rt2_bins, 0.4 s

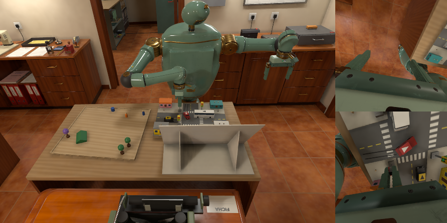R 337 -82 73, 1 1 -100, 100 -6 1, 8. L 340 458 243, 0 0 -100, 0 -100 0, 110. Base. Camera 1379 -107 812, -79 -4 -61, -2 100 -4

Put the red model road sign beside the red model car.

0 128 128 127 128 128 128 202 128 128 128 128 128 128 0 128 128 128
